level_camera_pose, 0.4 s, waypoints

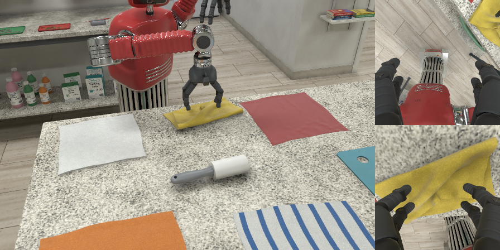R 39 618 1070, 0 100 0, -99 0 -13, 90, tips 18 -53 147, 18 53 147, -18 52 147, -18 -53 147. L 101 396 1368, 0 100 0, -54 0 -84, 126, tips 18 74 147, 18 -74 147, -18 -74 147, -18 74 147. Camera 1549, -1 55 83, 100 2 0
R510654518500600500401500487090t500500500i500500500m500500500r500500500 L525599592500600500446500416126t500500500i500500500m500500500r500500500

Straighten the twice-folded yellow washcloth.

R510661517500600500401500487092m500501500
